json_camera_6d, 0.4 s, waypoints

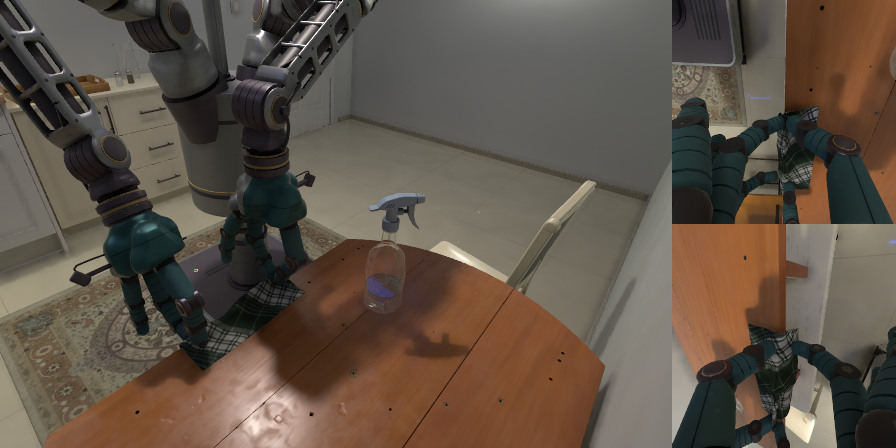R -273 201 713, 39 91 18, -66 14 74, 26, tips 0 -29 231, 37 164 206, 0 25 234, -37 164 207. L -131 98 820, -2 85 53, 77 35 -54, 0, tips 0 18 232, 37 -138 227, 0 -10 235, -37 -124 232. Camera 1354, 2 -85 -53
{"right": {"position": [-0.273, 0.201, 0.713], "rotation": [-0.648, 0.402, -0.647, -0.656, 0.136, 0.742], "gripper": 0.026, "thumb": [0.000, -0.029, 0.231], "index": [0.037, 0.164, 0.206], "middle": [0.000, 0.025, 0.234], "ring": [-0.037, 0.164, 0.207]}, "left": {"position": [-0.131, 0.098, 0.820], "rotation": [0.643, -0.394, 0.656, 0.765, 0.352, -0.539], "gripper": 0.000, "thumb": [0.000, 0.018, 0.232], "index": [0.037, -0.138, 0.227], "middle": [0.000, -0.010, 0.235], "ring": [-0.037, -0.124, 0.232]}}

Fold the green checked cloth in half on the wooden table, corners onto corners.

{"right": {"position": [-0.271, 0.204, 0.713], "rotation": [-0.647, 0.403, -0.647, -0.599, 0.257, 0.758], "gripper": 0.019, "thumb": [0.000, -0.027, 0.231], "index": [0.037, 0.164, 0.206], "middle": [0.000, 0.022, 0.234], "ring": [-0.037, 0.165, 0.207]}, "left": {"position": [-0.130, 0.098, 0.821], "rotation": [0.643, -0.394, 0.656, 0.765, 0.352, -0.539], "gripper": 0.000, "thumb": [0.000, 0.004, 0.226], "index": [0.037, -0.142, 0.224], "middle": [0.000, 0.012, 0.225], "ring": [-0.037, -0.124, 0.232]}}
